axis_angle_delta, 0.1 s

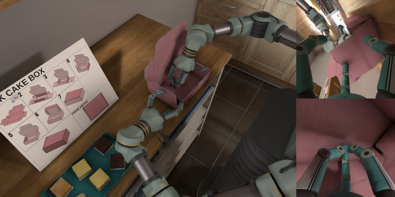R 579 -26 876, 5 43 -90, 9 90 43, 0, tips 0 -2 145, 3 7 147, -7 4 147. L 508 138 958, -5 -99 -11, 0 11 -99, 86, tips 0 51 147, 44 -25 147, -44 -26 147. Base. Camera 246 633 1686, 37 -50 -78, -80 -61 1

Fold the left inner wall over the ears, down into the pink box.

right position: 0.0 0.1 -0.7; rotation: -0.61 0.78 0.14 0.3; gripper: 3.3; thumb: 0.0 2.2 -1.5; index: -2.8 -2.2 -2.7; middle: 2.9 -1.7 -2.5
left position: 1.6 -0.1 0.0; rotation: -0.01 0.02 -1.00 3.5; gripper: 8.7; thumb: 0.0 0.0 0.0; index: 0.0 0.0 0.0; middle: 0.0 0.0 -0.1
base: 0.0 0.0 0.0
